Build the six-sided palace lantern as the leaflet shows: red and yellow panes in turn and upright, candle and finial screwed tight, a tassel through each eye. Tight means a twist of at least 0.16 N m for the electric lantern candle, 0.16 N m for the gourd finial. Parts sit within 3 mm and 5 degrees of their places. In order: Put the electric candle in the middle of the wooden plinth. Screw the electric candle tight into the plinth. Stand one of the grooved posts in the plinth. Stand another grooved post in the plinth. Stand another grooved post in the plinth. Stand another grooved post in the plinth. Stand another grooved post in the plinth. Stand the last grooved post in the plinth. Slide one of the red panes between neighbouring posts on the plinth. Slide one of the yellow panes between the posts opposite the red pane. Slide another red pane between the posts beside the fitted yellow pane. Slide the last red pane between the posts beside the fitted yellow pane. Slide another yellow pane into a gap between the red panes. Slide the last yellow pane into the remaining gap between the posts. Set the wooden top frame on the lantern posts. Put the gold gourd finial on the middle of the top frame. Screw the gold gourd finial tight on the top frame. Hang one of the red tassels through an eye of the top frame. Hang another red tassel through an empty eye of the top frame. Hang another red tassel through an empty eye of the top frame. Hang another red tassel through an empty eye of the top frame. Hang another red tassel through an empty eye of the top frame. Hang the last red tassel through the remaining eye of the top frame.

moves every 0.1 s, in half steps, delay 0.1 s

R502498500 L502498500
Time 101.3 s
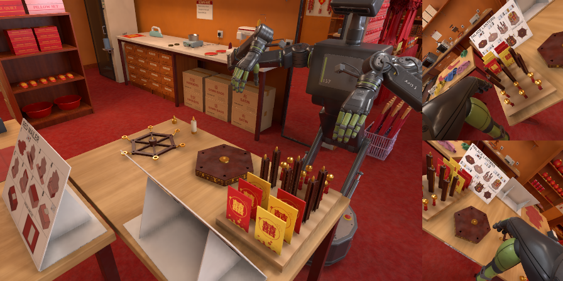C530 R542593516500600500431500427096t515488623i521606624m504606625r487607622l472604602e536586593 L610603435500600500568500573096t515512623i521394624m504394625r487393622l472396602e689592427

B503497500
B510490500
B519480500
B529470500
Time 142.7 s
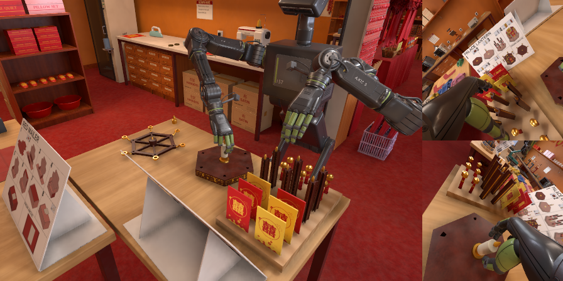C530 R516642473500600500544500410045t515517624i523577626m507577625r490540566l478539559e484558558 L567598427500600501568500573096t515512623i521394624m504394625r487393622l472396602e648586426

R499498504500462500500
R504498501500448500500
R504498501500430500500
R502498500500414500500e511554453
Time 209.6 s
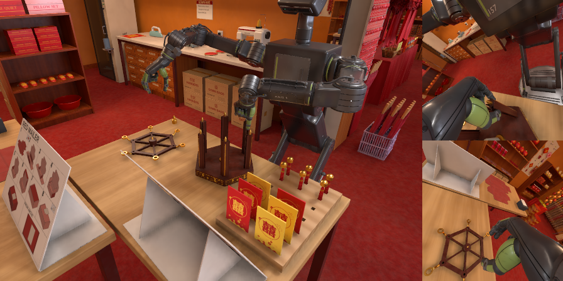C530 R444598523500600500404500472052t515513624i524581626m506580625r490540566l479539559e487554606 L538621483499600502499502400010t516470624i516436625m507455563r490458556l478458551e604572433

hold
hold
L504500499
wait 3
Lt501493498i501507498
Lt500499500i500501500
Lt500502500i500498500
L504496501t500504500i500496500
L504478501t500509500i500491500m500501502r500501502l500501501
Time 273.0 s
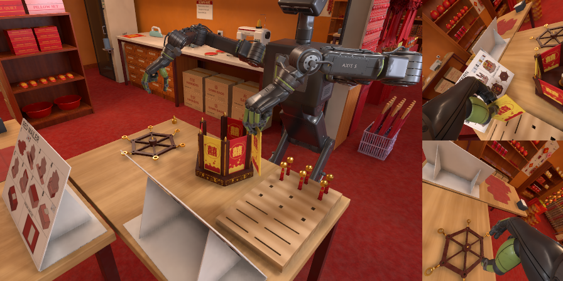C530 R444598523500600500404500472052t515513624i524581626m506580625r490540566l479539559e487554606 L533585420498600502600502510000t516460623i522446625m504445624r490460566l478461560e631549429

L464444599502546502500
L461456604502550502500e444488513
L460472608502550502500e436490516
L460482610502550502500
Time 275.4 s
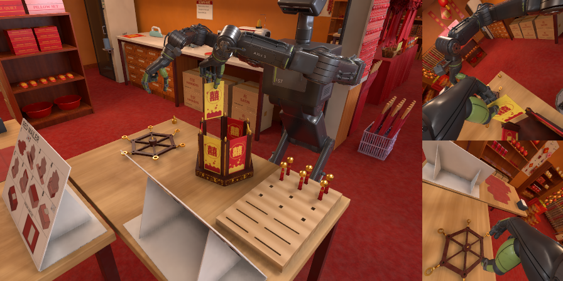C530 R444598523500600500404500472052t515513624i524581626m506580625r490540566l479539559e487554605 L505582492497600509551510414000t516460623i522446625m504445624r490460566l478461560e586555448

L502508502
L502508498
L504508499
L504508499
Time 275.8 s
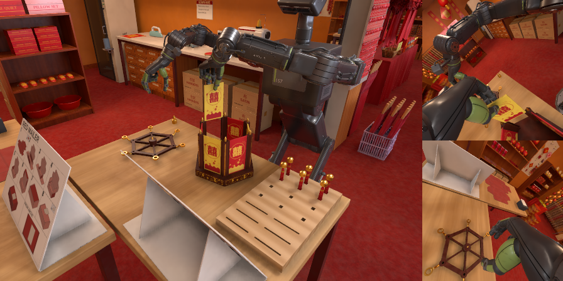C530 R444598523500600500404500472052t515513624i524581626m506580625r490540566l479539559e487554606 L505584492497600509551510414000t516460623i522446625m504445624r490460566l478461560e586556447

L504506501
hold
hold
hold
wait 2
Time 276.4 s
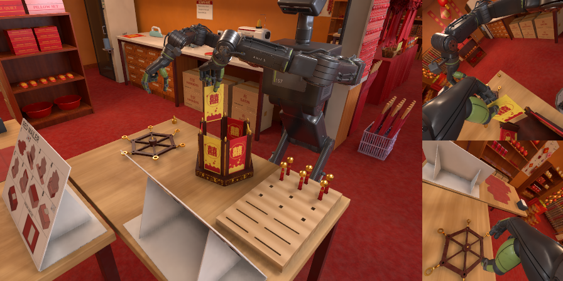C530 R444598523500600500404500472052t515513624i524581626m506580625r490540566l479539559e487554606 L505585492497600509551509414000t516460623i522446625m504445624r490460566l478461560e586557447

L504496499
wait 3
L504524501
L504550501
L504568499
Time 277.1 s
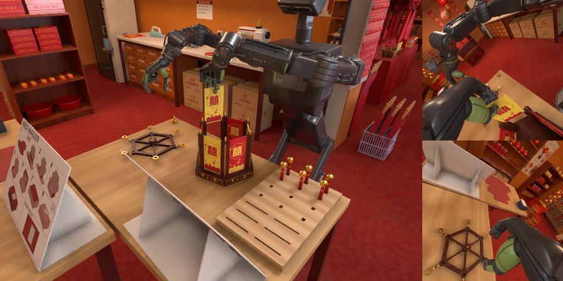C530 R444598523500600500404500472052t515513624i524581626m506580625r490540566l479539559e487554606 L505590492497600509551509414000t516460623i522446625m504445624r490460566l478461560e586560446

L504572499e500534492
L504576501
L504572501
L504574501
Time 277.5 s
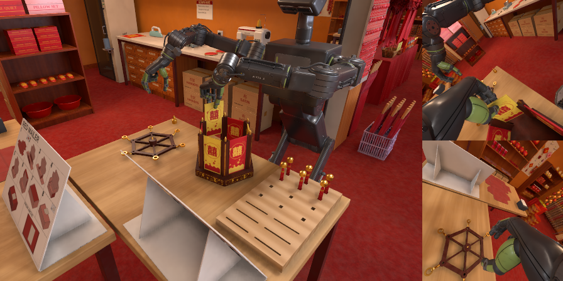C530 R444598523500600500404500472052t515513624i524581626m506580625r490540566l479539559e487554606 L505607491497600509551509415000t515459623i522446625m504445624r490460566l478461560e587568444

L502572500
L504560501e496530501
L504544501e498516502
L504520499e498512502
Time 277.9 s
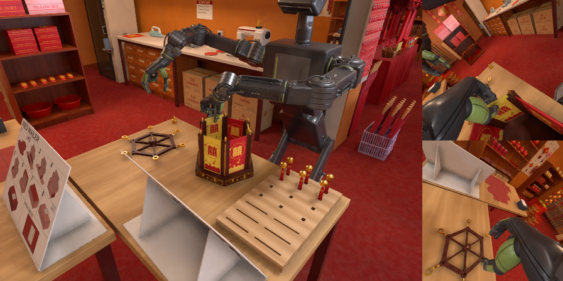C530 R444599523500600500404500472052t515513624i524581626m506580625r490540566l479539559e487554606 L505620491497600509551509415000t515459623i522446625m504445624r490460566l478461560e587575444

L504506499e498506502
Le498500502
L502498500
hold
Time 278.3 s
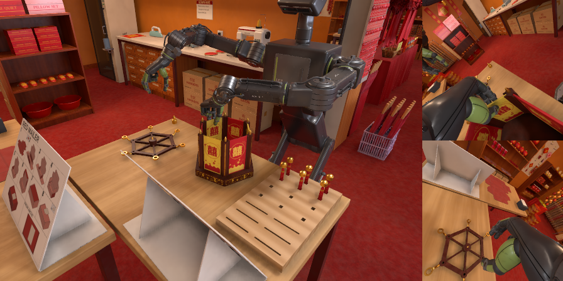C530 R444599523500600500404500472052t515513624i524581626m506580625r490540566l479539559e487554606 L505621491497600509551509415000t515459623i522446625m504445624r490460566l478461560e587575443

R502500500t500496500i500504500m500504500 Lt499498500i499501500m500501501
R496528497 Lt500499500i500501500m500500501
R489560496 L504500501t500501500i500499500m500499500
R481590492500502500500 Lt500502500i500498500m500497499
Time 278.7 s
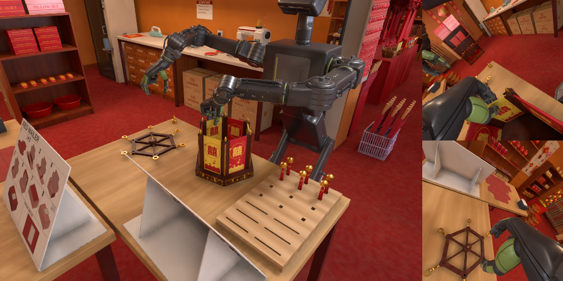C530 R442605523500600500404500472059t515510624i524584626m506584625r490540566l479539559e486556605 L505621491497600509551509415002t515461624i522445625m504444626r490460566l478461560e587575444

R477610491e488522479 L502494500t500504499i500495499m499495499
R475622491 L502466498t500511500i501488500m500490500
R475622491500502502500 L504438499500498500500i501490500m502492500
R477616491 L514430493500496500500t500507501
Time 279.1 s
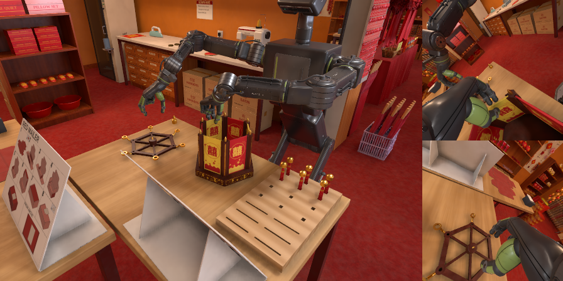C530 R437627521501600500404501473060t515510624i524585626m506584625r490540566l479539559e484560601 L505617491497600509551509415016t515468623i522437625m504436625r490460566l478461560e587574444

R479608492 L525434485500494500500
R487582493 L547452469498486498500i501500501m501500501
R497552495 L569472452498480498500i501500500e572470455
R500524498 L590482436496472497500
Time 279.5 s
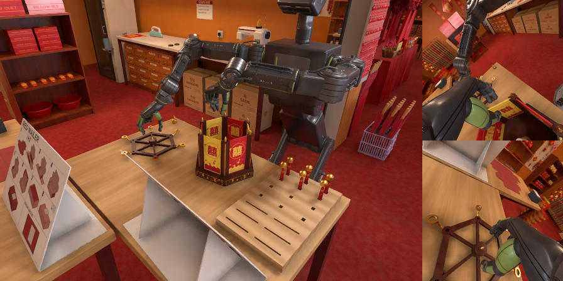C530 R433649520501600500404501474060t515510624i524585626m506584625r490540566l479539559e481569593 L514605485497600508560508420024t515473624i524433626m506434626r490460566l478461560e598565436

L602484428497470495500
L605486425499468496500e620482459
Re500508498 L605488425496468497500e624482470
L605488425496466497500e628488481
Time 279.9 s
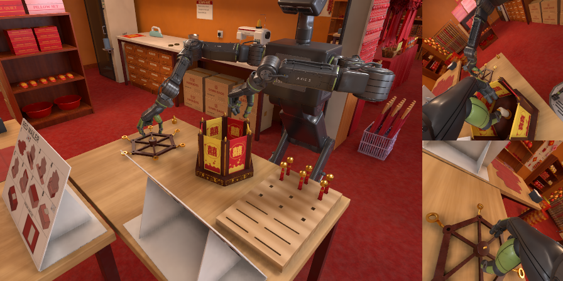C530 R433650520500600500404500474060t515510624i524585626m506584625r490540566l479539559e481570593 L535602469498600505577505436024t515473624i524433625m506434626r490460566l478461560e624561427

L605488425497466495500e628496491
L605486425497468495500e622498502
L605486425497468495500e620502512
R504498501502500500500 L605486425496468497500
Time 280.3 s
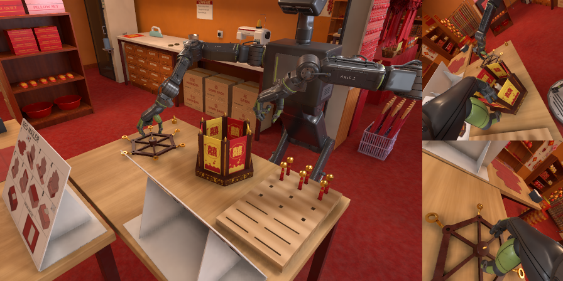C530 R433650520500600500404500474060t515510624i524585626m506584625r490540566l479539559e481571593 L555600455499600503589503454024t515473624i524433625m506434626r490460566l478461560e645560426

L600488428495470497500
L583490439496474497500
L564492456498480498500
L536494474498490498500
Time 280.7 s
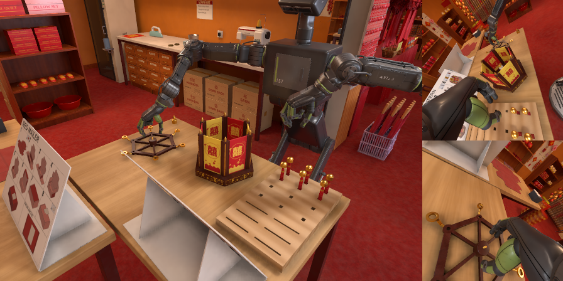C530 R434650520500600501404500474060t515510624i524585626m506584625r490540566l479539559e481571593 L576598440499600501597501476024t515473624i524433625m506434626r490460566l478461560e672564432

hold
L500498500498500500500
hold
hold
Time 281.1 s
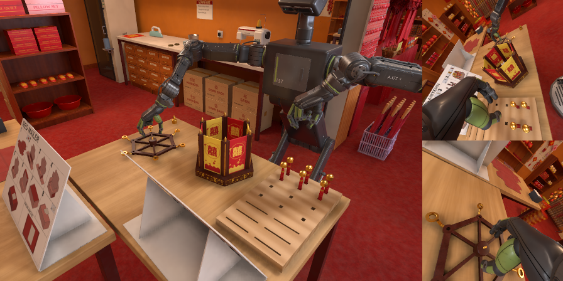C530 R433650520500600501404500474060t515510624i524585626m506584625r490540566l479539559e481571593 L577598438500600500597500477024t515473624i524433625m506434626r490460566l478461560e673565433

hold
hold
R502496500 L500498502
hold
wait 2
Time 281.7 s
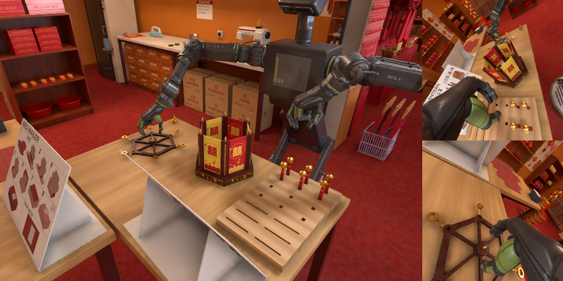C530 R433650520500600501404500474060t515510624i524585626m506584625r490540566l479539559e481571593 L577598438500600500597500477024t515473624i524433625m506434626r490460566l478461560e672564433

R502516498
R502534498
R502544500
R500538502
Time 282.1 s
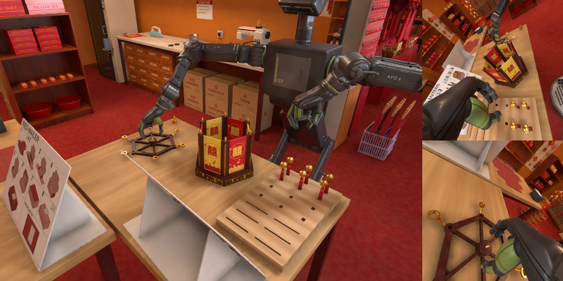C530 R434655519500600501404500474060t515510624i524585626m506584625r490540566l479539559e481573591 L577598438500600500597500477024t515473624i524433625m506434626r490460566l478461560e672564433

R502522502
hold
R502498500
hold
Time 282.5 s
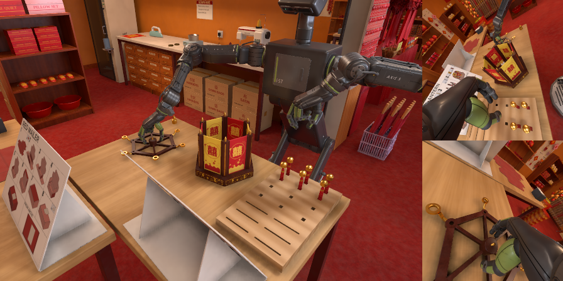C530 R434659519500600501404500474060t515510624i524585626m506584625r490540566l479539559e481575590 L577598438500600500597500477024t515473624i524433625m506434626r490460566l478461560e672565433

Rt500507500i500494500m500494500
Rt500513500i500488500m500488500
R500500500t500513500i500488500m500488500
Rt500511500i500488500m500488500
Rt500509500i500487500m500488500
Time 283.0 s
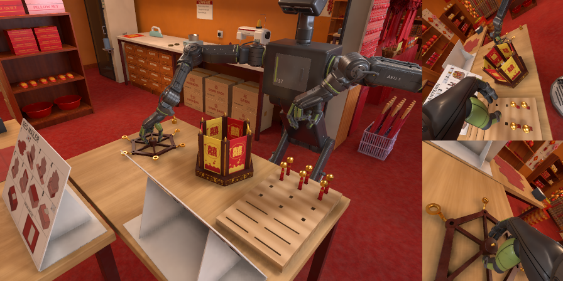C530 R433660519500600501404500474036t515522624i524573626m506572625r490540566l479539559e481575590 L577598438500600500597500477024t515473624i524433625m506434626r490460566l478461560e672565433

Rt500503499i500497499m500498499
Rt502519495i498492497m500493496r500500498l500500498
Rt504534487i498487494m499487493r500500497
Rt504537485i498483494m499484493l501500497
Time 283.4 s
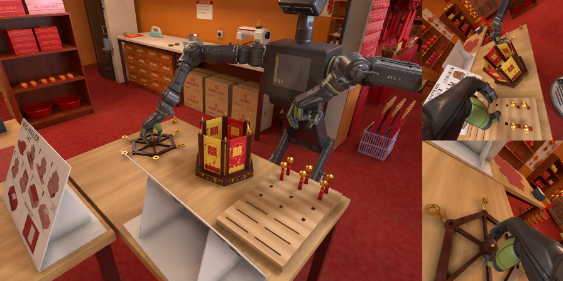C530 R433660519500600501404500474030t515524624i524569625m506569625r490540565l478539558e481575590 L577598438500600500597500477024t515473624i524433625m506434626r490460566l478461560e672565433

Rt504537485i498480494m499481493r500500497
Rr500500497l501501498
R502494500l501501498
R502488500m500481492r500500497l500500498
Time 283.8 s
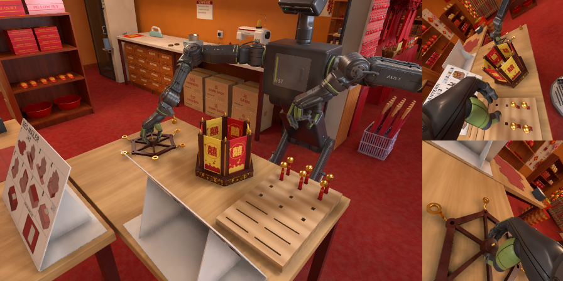C530 R433660519500600501404500474028t515525624i525568625m506569625r490540561l479540555e481575590 L577598438500600500597500477024t515473624i524433625m506434626r490460566l478461560e672565433

R504468501l500500498
R506446499
R518418491500502500500r500501498l500501498e504462513
R531398486
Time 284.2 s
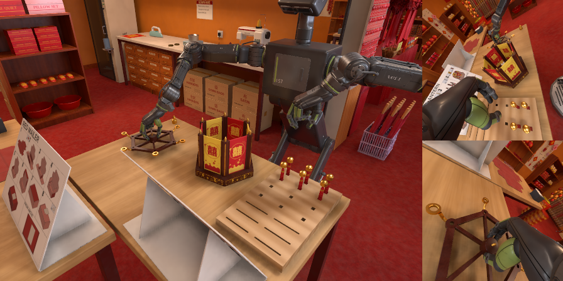C530 R435650519500600501403500474028t515525624i525568625m506569625r490540559l479540553e481571593 L576598439500600500597500477024t515473624i524433625m506434626r490460566l478461560e673565433

R541386480500504500500
R543384478r499501498l500501499
R545382476500504498500e505456497
R547384477500506498500e505452487
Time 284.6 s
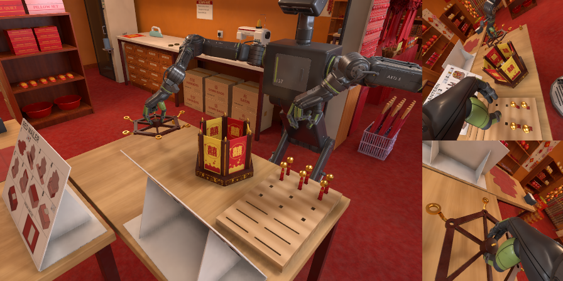C530 R443626514500600500403500477028t515525624i525568625m506569625r490542556l478542551e482562594 L577598438500600500597500477024t515473624i524433625m506434626r490460566l478461560e672564433

R554390472500506500500r500502499e505454476 L502500502
R564404466502506500500e505458466
R578426456502508500500e505456454
R591452451500508498500
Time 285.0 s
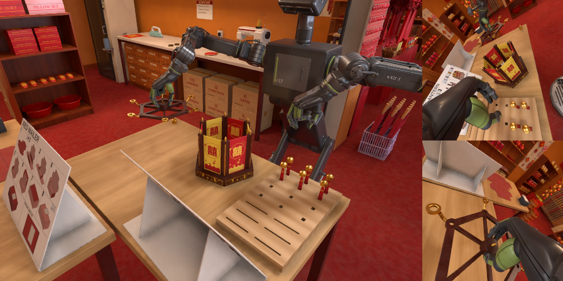C530 R454608508500600501402500481028t515525624i525568625m506569625r490543556l478542551e483555591 L577598439500600500597500477024t515473624i524433625m506434626r490460566l478461560e672564433

R603474445500510500500
R607490442500512500500
R607496442500512500500e517472405
R607498442500510498500e523472403
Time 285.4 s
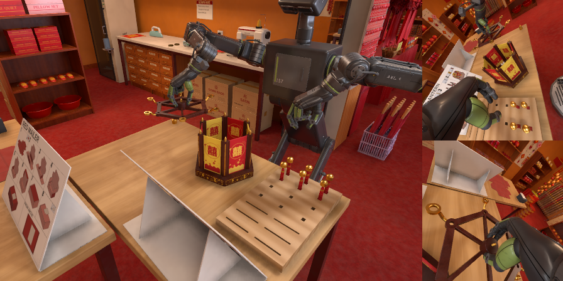C530 R476604495500600500401500489028t515525624i525568625m506569625r490543556l478542551e484548576 L577598438500600500597500477024t515473624i524433625m506434626r490460566l478461560e672564433

R609496442500510498500e530478398
R609498442500512500500e537484395
R607498444500512500500e545488397
R600498447500510500500e555480407
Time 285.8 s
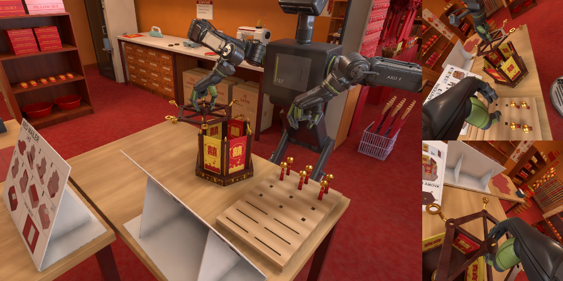C530 R501603481499600501400499499028t515525624i525568625m506569625r490543556l478542551e493543549 L577598438500600500597500477024t515473624i524433625m506434626r490460566l478461560e673564433

R582498457500508498500e558472426
R561500469500506500500e545482446
R534510484e523500468 L499496504
R515522495
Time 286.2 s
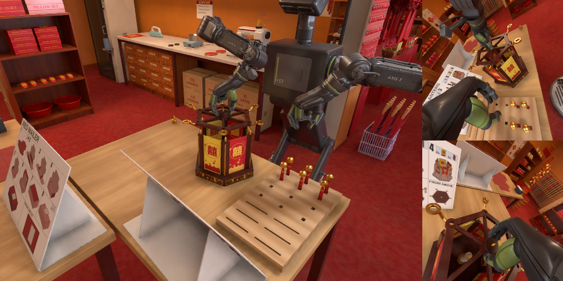C530 R515605473499600501400499503028t515525624i525568625m506569625r490543556l478542551e502539536 L577598438500600500597500477024t515473624i524433625m506434626r490460566l478461560e672564433

R502516502498500498500t505537485i496480494
hold
hold
hold
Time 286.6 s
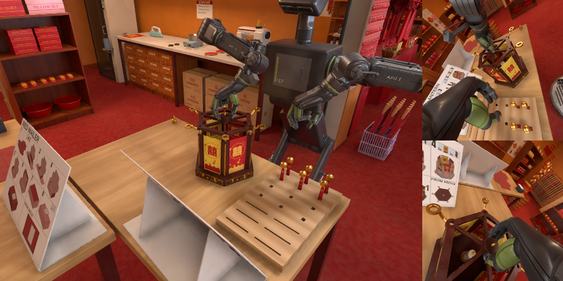C530 R515607473500600500400500503028t515525624i525568625m506569625r490543556l478542551e502541536 L576598438500600500597500477024t515473624i524433625m506434626r490460566l478461560e672564433

hold
hold
hold
R497498504
hold
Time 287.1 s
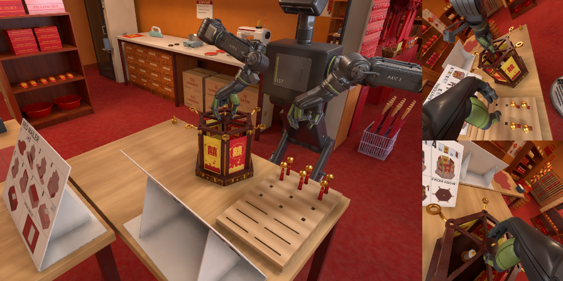C530 R516607473500600500400500503028t515525624i525568625m506569625r490543556l478542551e502541536 L577598438500600500597500477024t515473624i524433625m506434626r490460566l478461560e672564433

hold
R501496504
hold
R501498504500500502500
R503502507499502504500
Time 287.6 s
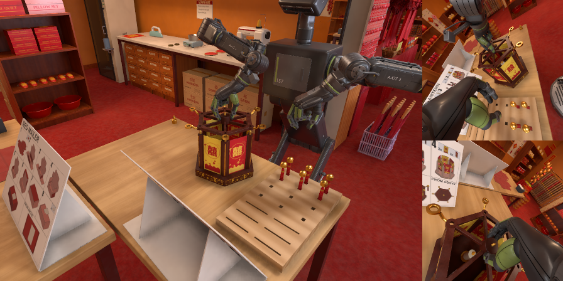C530 R515607473500600500400500503028t515525624i525568625m506569625r490543556l478542551e502541536 L577598438500600500597500477024t515473624i524433625m506434626r490460566l478461560e672564433

R503506505
R501508504
R499508504t506537485i495479493
R499508504
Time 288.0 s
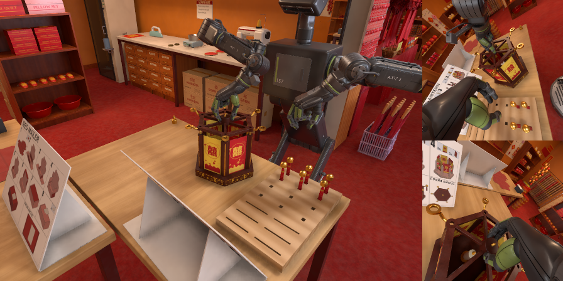C530 R516609473498600500400498504028t515525624i525568625m506569625r490543556l478542551e502542535 L577598438500600500597500477024t515473624i524433625m506434626r490460566l478461560e672564433

R500508502
R502508502
R502508502
R499508504
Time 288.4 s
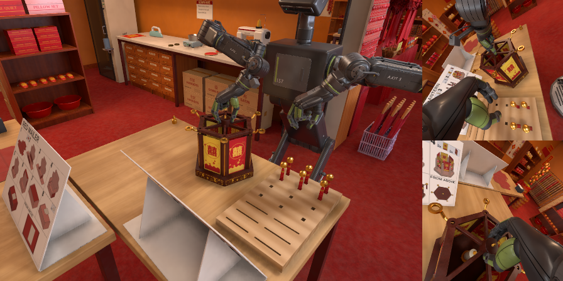C530 R516611473499600500400499504029t516525624i523569625m506568625r490543556l478542551e502543534 L577598438500600500597500477024t515473624i524433625m506434626r490460566l478461560e672564433

R499508504
R499508504498500500500
Rt504537485i498479493
hold
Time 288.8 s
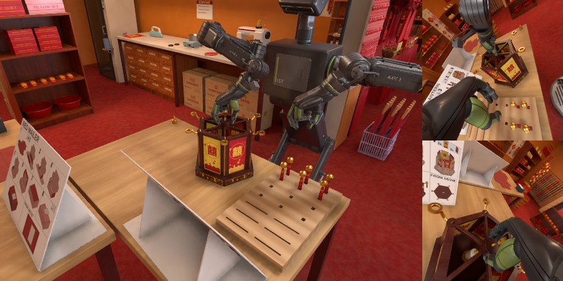C530 R516613473499600499400499503029t516525624i523569625m506569625r490543556l478542551e501544534 L577598438500600500597500477024t515473624i524433625m506434626r490460566l478461560e672564433

hold
R500504502t503529490i497484495m500486495
Rt501510498i499495499m500495499
Rt500499500i500501500m500501500
R501496504t500497500i500503500m500503500
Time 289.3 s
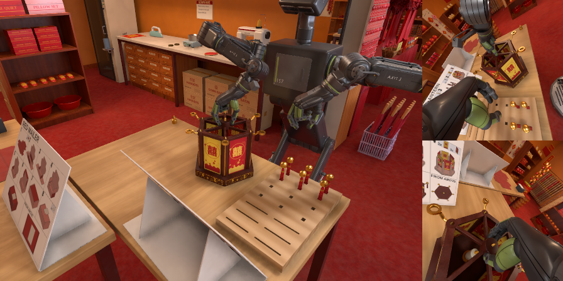C530 R516613473499600499400499504031t515523624i524569626m506570625r490543556l478542551e501544534 L577598438500600500597500477024t515473624i524433625m506434626r490460566l478461560e672564433

R501472504t500496500i499505500m500505500
R499444506500498500500t500485500i500515500m500516500r500498504l501498502
R493436515500492500500t500487500i500513500m500513500l501497503e498464528
R486444532500484500500t500492500i500507500m500507500r500498507l500499504
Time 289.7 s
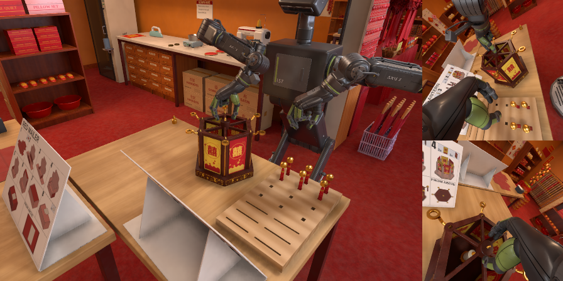C530 R515605474499600500400499501056t515511624i524582626m506583625r490541559l479540553e501539538 L577598438500600500597500477024t515473624i524433625m506434626r490460566l478461560e672564433

R469464555500470500500t500499500r500500504l500499503
R452486576500458500500r500500502
R441504594502446500500t500501500m500499500r500500502l500500502
R436518606502440500500r500500502l500500502e440536668
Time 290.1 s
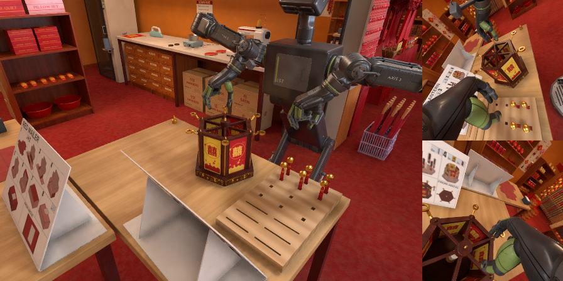C530 R508600486499600499403499478058t515510624i524583626m506584625r490541562l478539556e494537552 L577598438500600500597500477024t515473624i524433625m506434626r490460566l478461560e672564433

R436534608502438500500r500500502e453556684
R439542604500438500500r500500502l501500502e475578689
R441548600500440500500e500592686
R441550600502442500500r500499501l501500502
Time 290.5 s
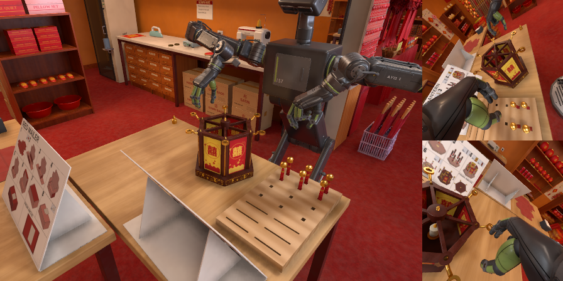C530 R493609511499600500426499433058t515510624i524583626m506583625r490541565l479539559e485554600 L577598439500600500597500477024t515473624i524433625m506434626r490460566l478461560e673564433

R442550599502444500500l500500501
R443548593500446500500
R444546589500448500500
R446546587500448500500
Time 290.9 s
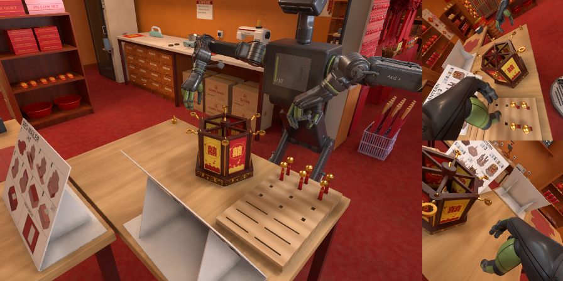C530 R482619528500600500454500411058t515510624i524583626m506583625r490540566l479539560e494569624 L577598439500600500597500477024t515473624i524433625m506434626r490460566l478461560e672564433

R448544588500448502500
R448544588502448502500
R448546588502448502500e524520521
R443550593502444500500e511516508
